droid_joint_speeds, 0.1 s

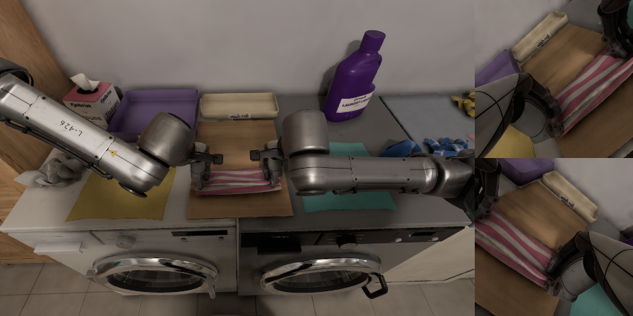R joints 53 46 -65 138 41 -97 87, 495 -91 53, -19 0 -98, 98 10 -19, 15, tips 16 35 134, 25 66 135, 6 66 135, -11 67 131. L joints 93 53 -113 140 41 -66 116, 488 94 53, -18 0 -98, -98 10 18, 16, tips 16 -35 134, 25 -67 135, 6 -67 135, -11 -67 131. Torso joints 706. Base. Head 0 49. Camera 134 0 551, 66 0 -75, 0 -100 0

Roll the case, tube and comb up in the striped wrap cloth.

[0.04, 0.00, 0.12, -0.06, 0.35, 0.00, -0.04, 0.82, -0.005, -0.013, -0.003, 0.000, 0.012, -0.003, 0.000, 0.011, 0.000, 0.000, 0.010, 0.000, 0.10, 0.00, 0.04, -0.06, 0.39, 0.16, -0.17, 0.81, 0.000, 0.000, 0.000, 0.000, 0.000, 0.000, 0.000, 0.000, 0.000, 0.000, -0.014, 0.000, 0.000, 0.000, 0.000, 0.00, 0.00, 0.00]
